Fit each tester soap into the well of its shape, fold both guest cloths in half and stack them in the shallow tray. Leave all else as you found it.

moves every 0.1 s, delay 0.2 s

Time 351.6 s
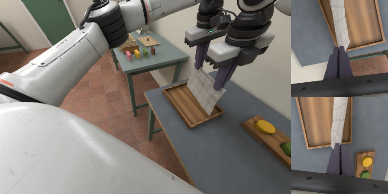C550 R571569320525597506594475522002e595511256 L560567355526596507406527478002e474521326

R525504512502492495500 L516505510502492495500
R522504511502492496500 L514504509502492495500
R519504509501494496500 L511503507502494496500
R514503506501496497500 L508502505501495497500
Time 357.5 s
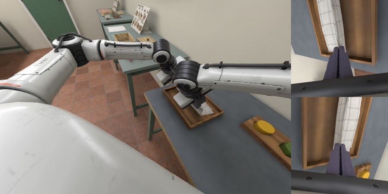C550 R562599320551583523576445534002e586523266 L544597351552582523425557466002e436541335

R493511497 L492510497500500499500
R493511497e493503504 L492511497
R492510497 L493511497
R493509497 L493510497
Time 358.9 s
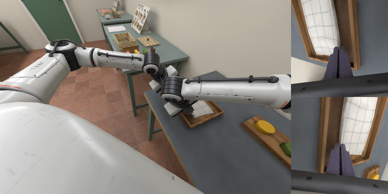C550 R555608317551583523575443534002e580528270 L537606349553582523426558466002e429545333

R499498500500500500516 L499499500500500500516
R500498500 L500498500
R500498500 L501497500
hold
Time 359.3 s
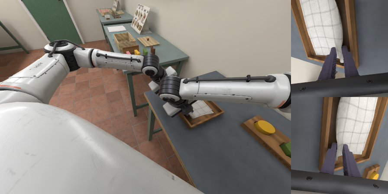C550 R554607316552582523575443534015e580527270 L536606348553581524426558467012e428545333

hold
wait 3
R498498500 L498498500
R496497499500499500500 L496496499500499499500
R495495499 L494494499
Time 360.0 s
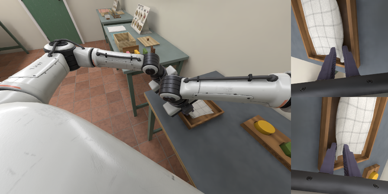C550 R554606316552582523575443534018e580527270 L536606348553582523426558467018e428545333

R494492498 L494492499500500500500
R493489498 L493489499
R492488498500500501505 L493487498500500501505
R493487497499501502500 L494486498499501502500
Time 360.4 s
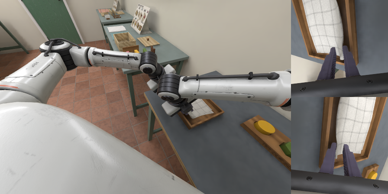C550 R552604316552582523575443534018e579526270 L534603348553581524426558466018e425544333

R495485497498502504507 L496486498498502504507
R496485497496503508500 L498485499497502508500
R495484496495503511506 L499484498496503512506
R496485496495504513500 L501485498495504513500
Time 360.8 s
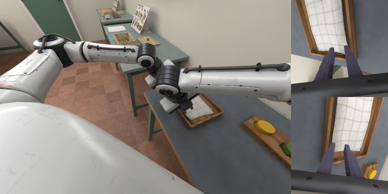C550 R549598315549584522577446534025e579523270 L532597347551583522424556467025e424540333

R498487497496504513504 L502487499495504513504e528480503
R499489499496504512500e514497492 L503488500496504512500e529483502
R499490499496504511505 L503489500497503512505
R500490499496503511500 L504490500497503511500
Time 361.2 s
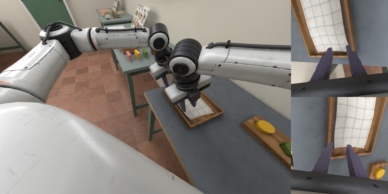C550 R547592313534593513587464533035e586522266 L532590346536592514414538468035e435533334

R502491499496503511505 L506491501497503511505
R503492501497504512500 L508491502497503512500
R504493502497504512503 L508493503497504512503
R505494502497503510500 L508495503497503510500
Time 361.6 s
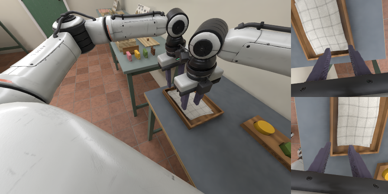C550 R547588313518598506593481530045e591523263 L534586347520598507407521471045e448528334

R504496502498502508500 L507496502498502508500
R503498501499502506500 L505497502499502506500
R503499501499502504500 L504498501500502504500
L503499500500501502500
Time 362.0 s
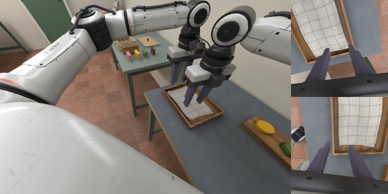C550 R549586313503600501597497526048e596525259 L538583348505600502403505474048e463525331

R500499500500500500505 L501500500500500501505
hold
hold
L500500500500500500497
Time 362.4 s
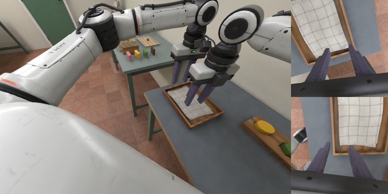C550 R550586313499600500597501524048e597526259 L539583348500600501403501476048e468525330

R500500500500500500497
hold
hold
R500500500500500500507
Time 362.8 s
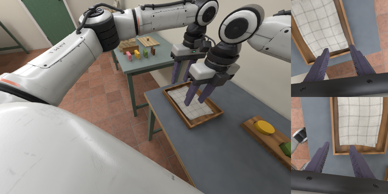C550 R550586313499600501597501524053e597526259 L539583348500600501403500476053e468525330

hold
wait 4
B500500498
B500500493
B500500486
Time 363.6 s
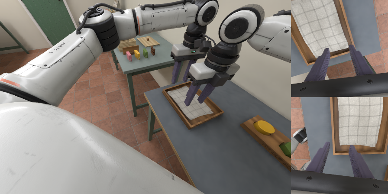C550 R550586313499600501597501524050e597526259 L539583348500600501403501476050e468525330

B500500479
R501500500 L501500500 B500500471
B500500464
B500500458
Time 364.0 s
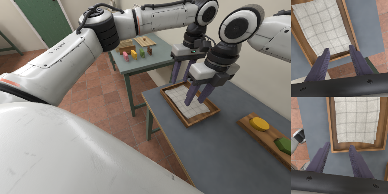C550 R550586313499600501597501524050e598526259 L539583348500600501403501476050e468525330

B500500451
R500500499 B500500445
L501500499 B500500440
B500500435
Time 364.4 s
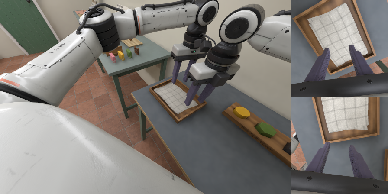C550 R550586313499600501597501524050e598526258 L539583348500600501403501476050e468525330

R501500500 B500500431
B500500427
B500500424
L501500500 B500500421
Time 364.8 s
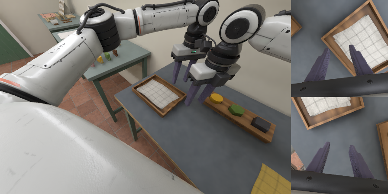C550 R550586313499600501597501524050e598526258 L539583348500600501403500476050e468525330

B500500419
B500500417
B500500416
B500500417
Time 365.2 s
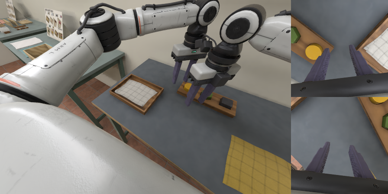C550 R550586313499600501597501524050e598526258 L540583348500600501403500476050e468525330

B500500418
B500500419
B500500421
B500500423
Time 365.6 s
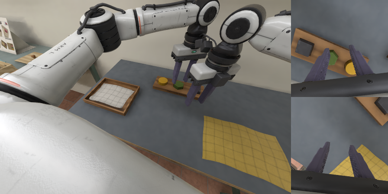C550 R550586313499600501597501524050e598526258 L540583348500600501403500476050e468525330

B500500427
B500500431
B500500435
L499500500 B500500440
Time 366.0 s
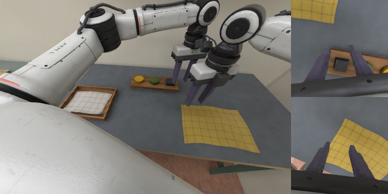C550 R550586313499600501597501524050e598526258 L540583348500600501403500476050e468525330

B500500445
R499500500 B500500451
B500500458
B500500465
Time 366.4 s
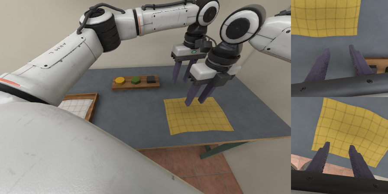C550 R550586313499600501597501524050e598526258 L539583348500600501403500476050e468525330

L499500501 B500500471
B500500478
B500500486
R499500501 L499500500 B500500494
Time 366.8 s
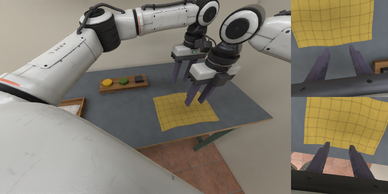C550 R550586313499600501597501524050e598526258 L539583348500600501403500476050e468525330

hold
hold
hold
hold
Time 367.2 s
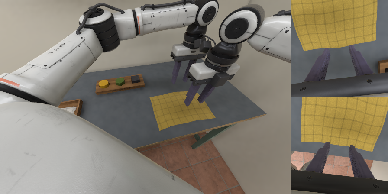C550 R550586313499600501597501524050e598526259 L539583348500600501403500476050e468525330

R500504500 L500503500
R501508500 L501507500
R502512499 L501512500
R502515499 L502515500
R501520499 L501519500
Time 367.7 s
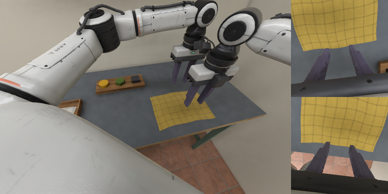C550 R550587314499600501597501524050e598527259 L539584348500600501403501476050e468526330

R501522500 L502522499
R501524500 L501524499
R502524500 L501524499
R501524500 L500524500
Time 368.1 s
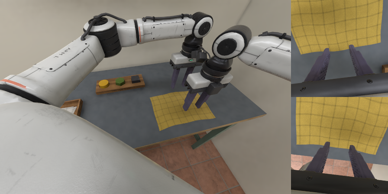C550 R550596313499600500597501524050e599531258 L540592348500600501403500476050e468530330

R500522500 L500523500
R500520500 L500520501e500506500
R500517500e501505499 L500516500
R500512499 L501511500
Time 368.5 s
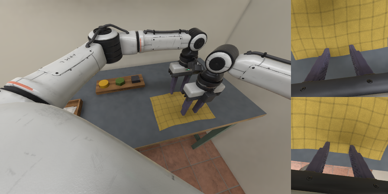C550 R551606313499600500597501524050e599537258 L540603347500600501403500476050e468535331

R500507500 L500508500
R500505500 L500505500
hold
R500500500
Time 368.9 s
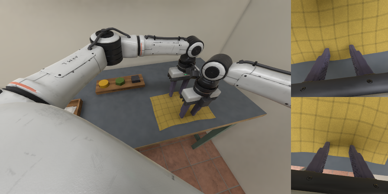C550 R551611313499600501597501524050e599539258 L540608348500600501403501476050e468537331

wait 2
R500501500 L500501500
R500502500 L500502500
R500503500 L500503500
L500503500
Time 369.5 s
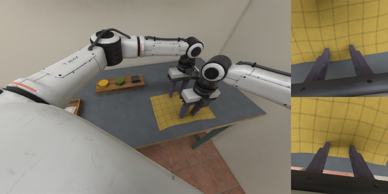C550 R551612313499600501597501524050e599539258 L540608348500600501403501476050e468537331

R500502500 L500503500
R500503500 L500502500
R500503500 L500502500
R500503500 L500503500
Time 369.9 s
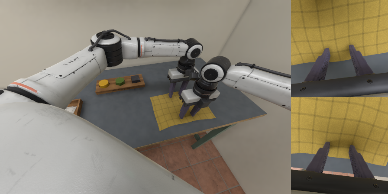C550 R551613313499600501597501524050e599539258 L540610348500600501403501476050e468538331

L500503500
R500502500 L500502500
R500503500 L500502500
R500504500 L500503500
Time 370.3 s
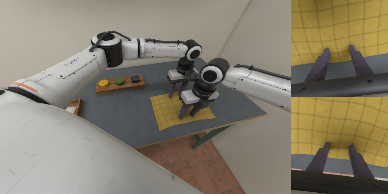C550 R551614313499600501597501524050e599540258 L540611348500600501403500476050e468538331

R500500500 L500500500
hold
hold
hold
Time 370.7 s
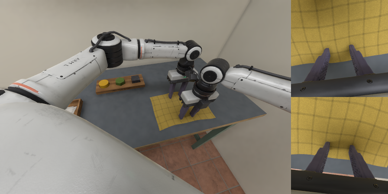C550 R551614313499600501597501524050e599540258 L540611348500600501403501476050e468539331

hold
hold
R500501500 L500501500
R500502500 L500502500
R500503500 L500503500
L500504500
hold
R500504500
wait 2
R500503500500500500495 L500504500500500500494
hold
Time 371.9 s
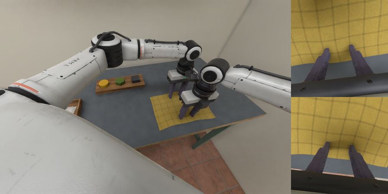C550 R551614313499600501597501524050e599540258 L540611348501600501403501476051e468539331

hold
R500504500
hold
hold
R500503500500500500496 L500504500499500500496
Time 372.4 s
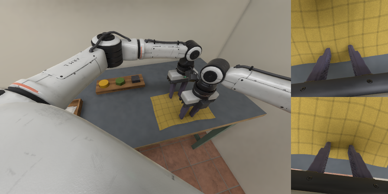C550 R551614313499600501597501524046e600540258 L540611348501600501403501476045e468539331

hold
R501504500
hold
R501503500499500500494 L500503500500500500495
L500504500
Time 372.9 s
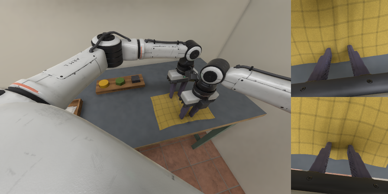C550 R551614313498600501597501524042e600541258 L540611348501600501403501476042e468539331

R501504500
hold
R501504500500500500496 L500504500500500500495
hold
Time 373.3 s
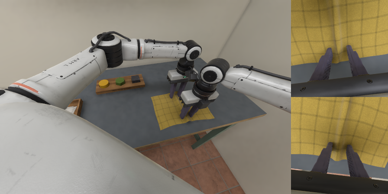C550 R551614313498600501597501524037e599541258 L540611348501600501403501476038e468539331

hold
R501503500
R501503500500500500495 L500504500500500500495
hold
R500504500
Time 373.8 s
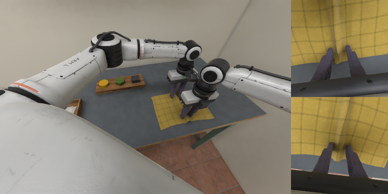C550 R551614313498600501597501524033e600541258 L540611348501600501403501476033e468539331

hold
R500504500499500500495 L500504500499500500495
hold
R501503500
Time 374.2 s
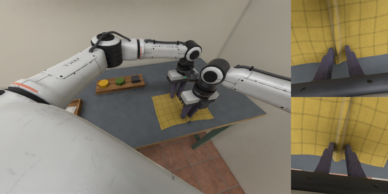C550 R551614313498600501597501524025e600541258 L540611348501600501403501476024e468539331

hold
R501504500500500500495 L500504500500500500496
hold
hold
hold
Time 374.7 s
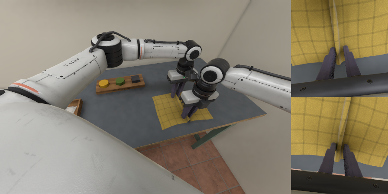C550 R551614313498600501597501524021e599541258 L540611348501600501403501476021e468539331

R501503500500500500496 L500504500500500500495
hold
hold
R500504500
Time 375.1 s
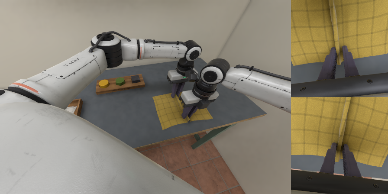C550 R551614313498600501597501524017e600541258 L540611348501600501403501476017e468539331

R500504500499500500495 L500504501499500500495
hold
L500504501500500500500
hold
R501503500500500500496 L500504501500500500496
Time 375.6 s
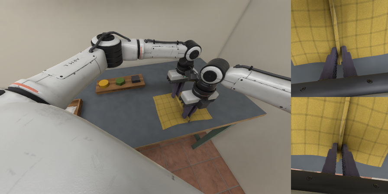C550 R551614313498600501597501524013e599541258 L540611348501600501403501476013e468539331

hold
R501504500
hold
R501504500500500500497 L500504500500500500497
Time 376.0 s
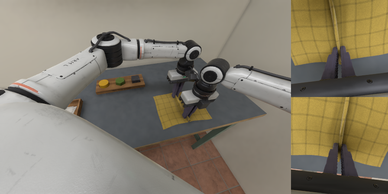C550 R551614313498600501597501525009e599541258 L540611348501600501403501476008e468539331

hold
L501505501500500500503
hold
R501503500 L500504500500500500495
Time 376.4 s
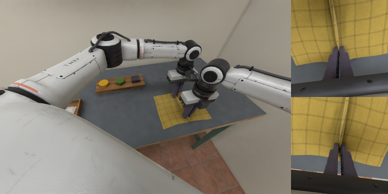C550 R551614313498600502597501525008e600541258 L540611348501600501403501476004e468539331

hold
R501504500
hold
hold
hold
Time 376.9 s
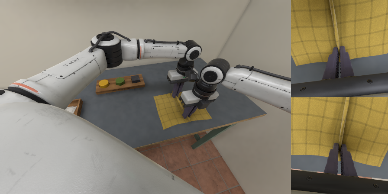C550 R551614313498600501597501525008e600541258 L540611348501600501403501476005e468539331

hold
R501503500
hold
R501504500
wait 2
R501502500 L501502501
R501500500 L501500501
R501497500 L500497500
R501494500 L500494500
R500491500 L500491500
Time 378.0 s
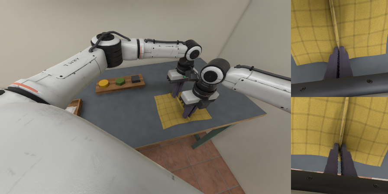C550 R551614313498600501597501525007e600541258 L540611348501600501403501476002e468539331

R500489500 L500490500
R500489499 L500489500
R500490499 L500489500
R500493500
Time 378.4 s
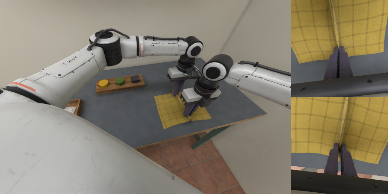C550 R551610313498600501597501525007e600539258 L540607347501600501403501476002e468537331

L500498501
hold
R500501500
hold
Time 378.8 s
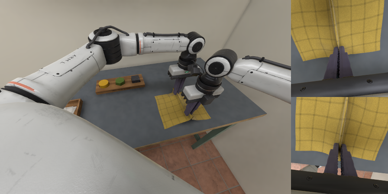C550 R551607313498600501597501525007e600538258 L540604347501600501403501476002e468536331

hold
R500497500499500500500 L500497500
R500493500499501500500 L499492500500500501500
R500488500 L499487500
R500485500 L500484500
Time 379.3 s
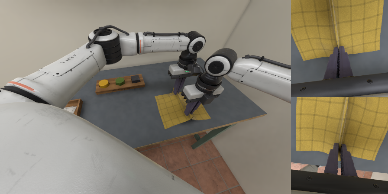C550 R551607313498600500597502524007e600537258 L540603347501600501403501476002e468535331

R500480500 L500481500
R500477500 L501477499
R500476500 L500475499
R500476500 L500475500e501485498
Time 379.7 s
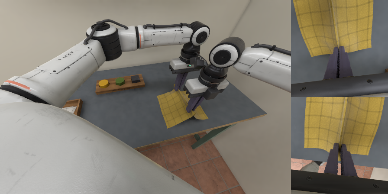C550 R551599313498600501597502524007e599534258 L540596347500600501403500476002e468532331

R499475500 L500476501e502485497
R500475500e497484500 L501476500e502487497
R500475500 L500476500e502488497
R501475500 L500475500
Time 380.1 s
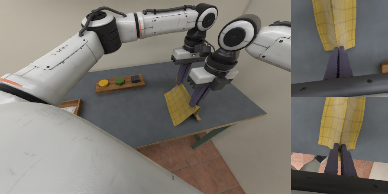C550 R551588313498600501597502524007e599529258 L540584348500600501403500476002e468526330

R500476500 L500476500
R500477500 L500476500
R500479500500500499500 L500479500
R500483500 L500482501
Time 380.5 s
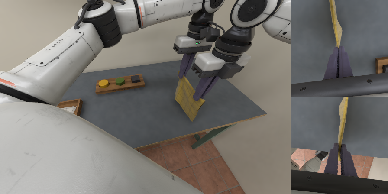C550 R551577313498600501597502524007e598523258 L540574347500600501403500476002e470521328

R499487500 L500488501
R500491500 L500491500
hold
R500499500
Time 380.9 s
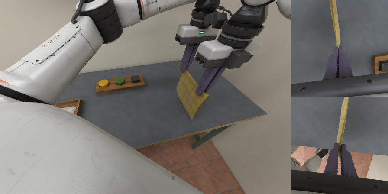C550 R551570313499600501597501524007e596519258 L540567348500600501403500476002e471518327

hold
hold
hold
hold
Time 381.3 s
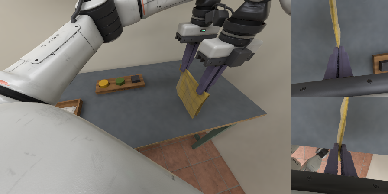C550 R551570313499600500597501524007e596519258 L540566348500600501403500476002e471517327

hold
hold
hold
hold
